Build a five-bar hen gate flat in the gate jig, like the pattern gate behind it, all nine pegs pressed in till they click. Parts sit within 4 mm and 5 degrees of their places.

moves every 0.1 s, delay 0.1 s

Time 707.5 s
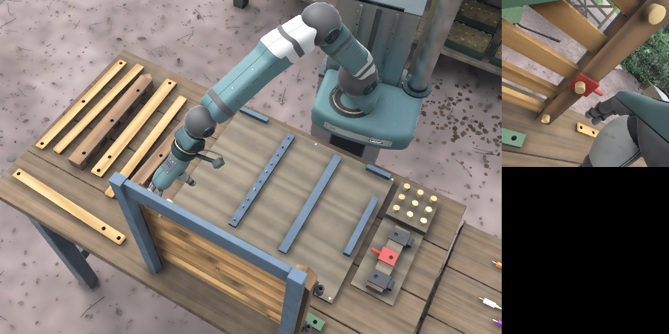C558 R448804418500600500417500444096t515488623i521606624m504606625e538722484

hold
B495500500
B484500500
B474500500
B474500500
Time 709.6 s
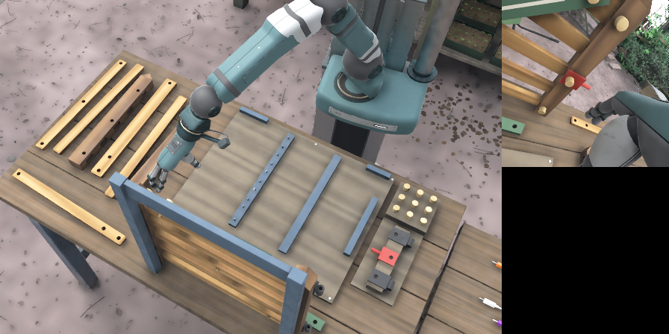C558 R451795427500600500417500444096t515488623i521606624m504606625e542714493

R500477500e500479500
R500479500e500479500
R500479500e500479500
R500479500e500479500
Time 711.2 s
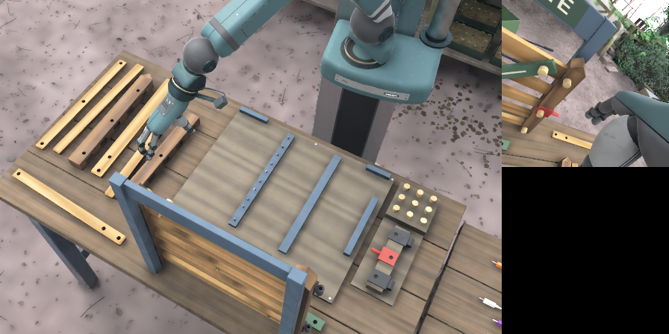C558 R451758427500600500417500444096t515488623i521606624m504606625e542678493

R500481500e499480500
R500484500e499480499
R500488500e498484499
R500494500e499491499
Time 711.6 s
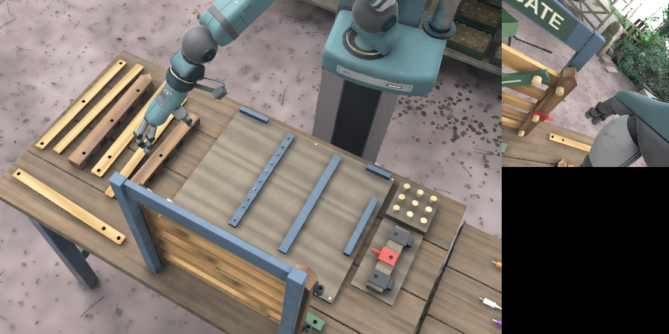C558 R451751427500600500417500444096t515488623i521606624m504606625e542669493

hold
hold
hold
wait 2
R493507509499504500500t500511501i500489501m500488500
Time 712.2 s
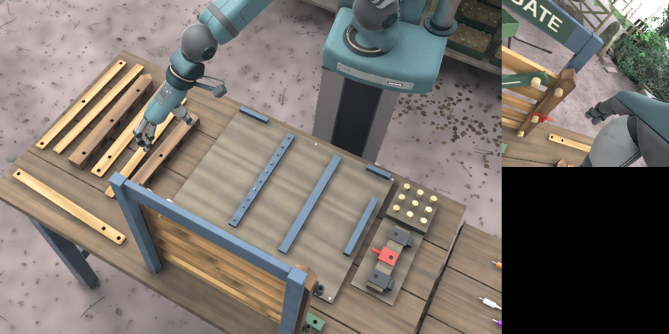C558 R451749427500600500417500444096t515488623i521606624m504606625e542667493

R484516520497509499500
R476525530495513499500t500513501i500487501m500488500
R472530536494515499500t500512500i500489500m500488500
R470533540494517499500t500505500i500498500m500497500
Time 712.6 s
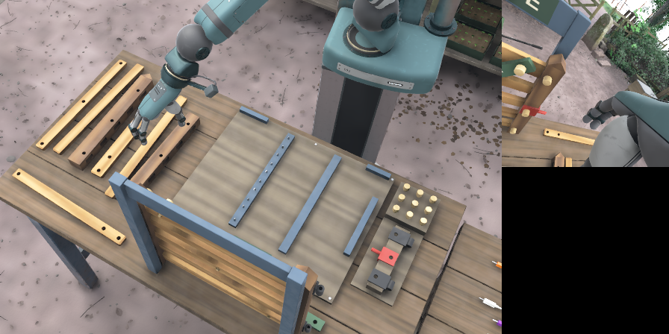C558 R447754433501600497413499451083t515498624i521595626m504596625e538668494

R470534541494517499500t500513500i500493500m500496500
R470536542494516499500t500504500i500497500m500495500
R470536542494516499500t500504500m500495500
R471536542494516500500i500500499m500499500
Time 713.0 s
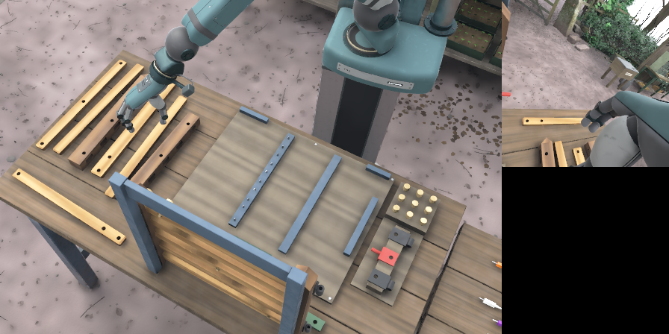C558 R433771451501599487403498478061t515511625i521586626m504588625e529673497

R471537542494515500500t501520497i500488499m500495499
R471537541494515500500t500499500i500498500m500498500
R472538541494514501500t500496500
R472538540495514501500
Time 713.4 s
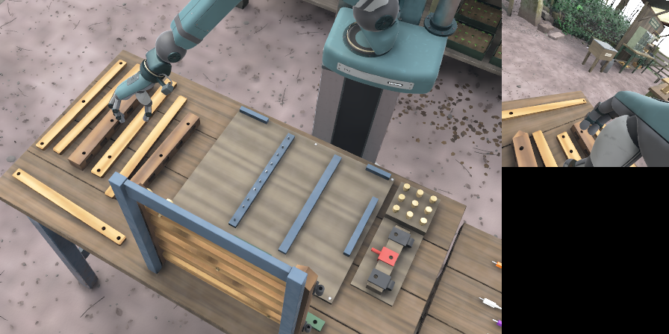C558 R420787468497597478400498501045t516521624i521579625m504583625e517683501

R473538540495514501500
R473538541495513501500
R474539541495513501500
R474539540495513501500
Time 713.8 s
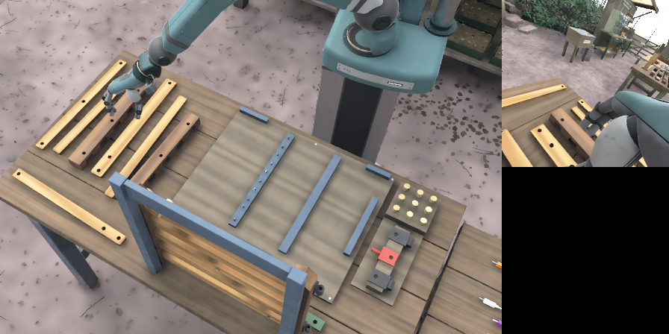C558 R408804485492595471402498522058t515510624i521583626m504583625e506696507

R475539541495513502500
R476538540495512502500
R478536538495511502500
R483528532496509501500
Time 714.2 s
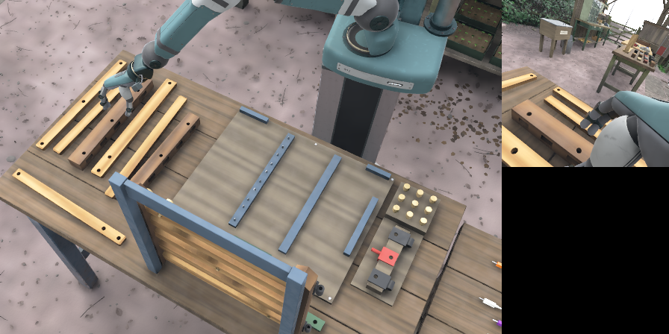C558 R398818499485593466408499538058t515510624i521583626m504583625e497713514

R488520523497507501500
R493510513
hold
hold
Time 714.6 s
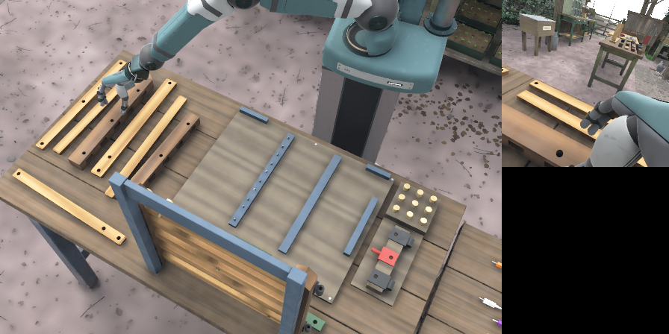C558 R391830511480591464413501549058t515510624i521583626m504583625e494725518

hold
hold
R499509500
R498519500
R499523500
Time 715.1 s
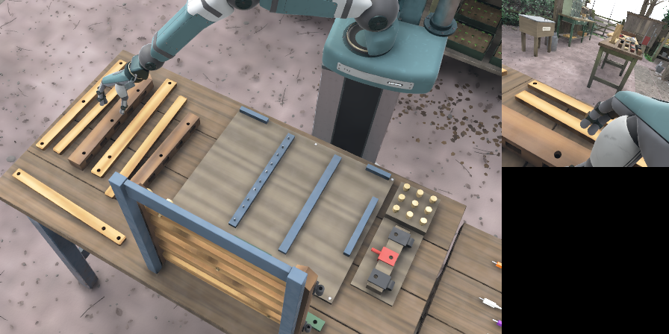C558 R391831512479591464413500549058t515510624i521583626m504583625e494726518

R499522500
R500517500
R501512500
R500506501
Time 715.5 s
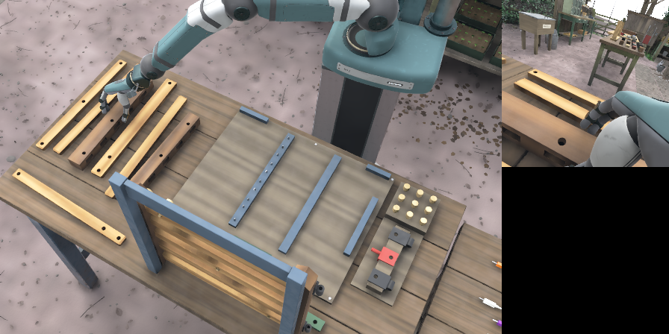C558 R391840511480591464413500549058t515510624i521583626m504583625e493735518

hold
hold
hold
Rt500512500i500488500m500488500
hold
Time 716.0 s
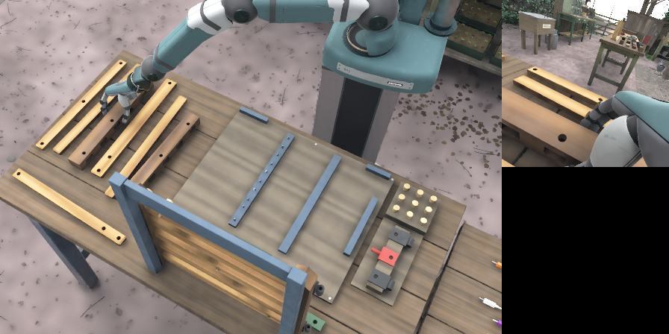C558 R390842512479591464413500549058t515510624i521583626m504583625e493736518

Rt500512500i500488500m500488500
Rt500499500i500498500m500499500
Rt501519496i500488497m500494498
Rt503538487i499476492m500489495
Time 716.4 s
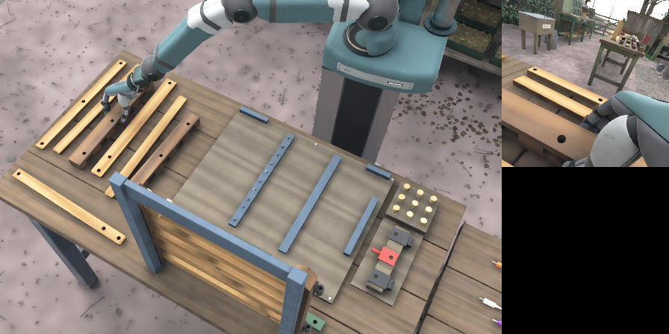C558 R390842512479591464413500549043t515516625i521574626m504574626e493736518

Rt505550478i499468487m500483493
Ri499468488
R500499500t506549478i499466487m501481494
hold
Rt505547480i498468488m501482494
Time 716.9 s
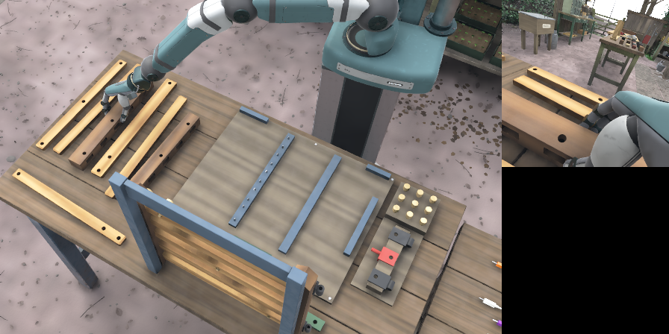C558 R390842512479591464413500549039t515519624i520573625m504574625e493736518

Rt505542484i502471491m501484495
Rt505537487i503475493m500486496
Rt504533490i502478494m500488497
Rt502529492i500480495m500489497
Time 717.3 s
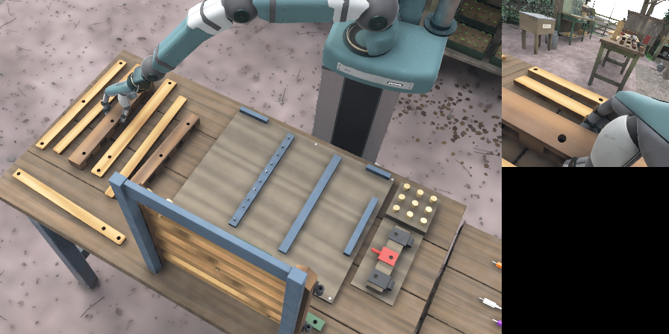C558 R391842511480591464413500549040t515519624i520573625m504574626e493736518

R500499501t502527493i500482496m500490497
Rt502525493i500483496m500491497
Rt502528492i499482495m500490497
Rt503534489i499478493m500488496
Rt504543484i499472491m500485495
R500497500t506549479i500468488m500482494
R504486500500499501500
R510473498502498502500t506548479
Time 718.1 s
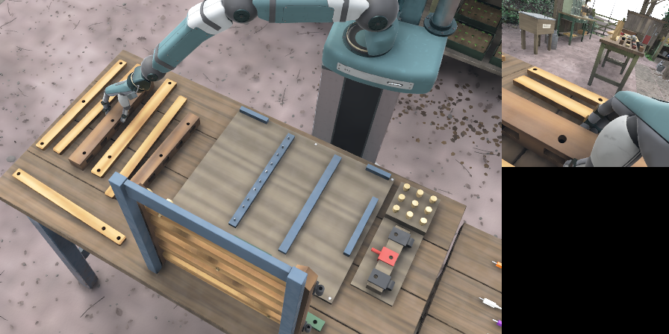C558 R391842512480591464413500549039t515519624i521573625m504573625e493736518

R523468496505495504500t506545482i495471490m500484495
R536469493507492506500t507540485i494475492m500485495
R543472492509490507500t507535489i496479494m500487496
R544474491510489507500t506530492i499481495m501489497
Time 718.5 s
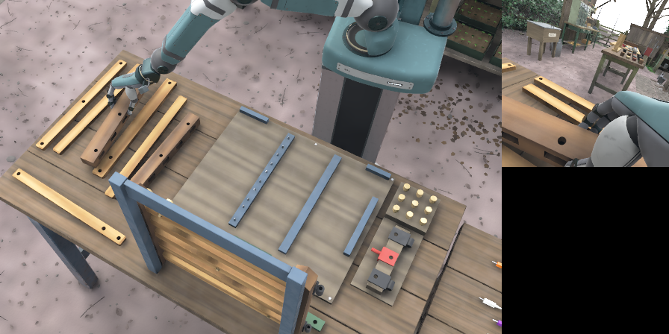C558 R398832511477592467411494544039t513519624i523572625m504574625e496718518

R544475490510489506500t504527493i499482495m501491497
R543475489511489506500t503525494i499483496
R541475490511489506500t503524494i499484496m501492498
R539475490512489506500t503532491i499480494m501490497
